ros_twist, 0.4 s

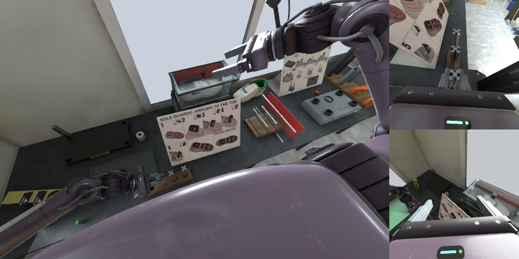R 449 -242 1378, 56 63 -54, 72 -69 -7, 110. L 299 67 979, -1 -74 -67, -100 1 0, 20. Base. Camera 118 -25 1625, 49 -19 -85, -35 -94 0

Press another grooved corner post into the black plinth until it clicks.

right_twist: {linear: {x: 0.000, y: 0.000, z: 0.000}, angular: {x: 0.00, y: 0.00, z: 0.00}}
right_gripper: {position: 0.110}
left_twist: {linear: {x: 0.001, y: 0.002, z: 0.059}, angular: {x: 0.00, y: 0.00, z: 0.00}}
left_gripper: {position: 0.000}
cmd_vel: {linear: {x: 0.000, y: 0.000}, angular: {z: 0.000}}
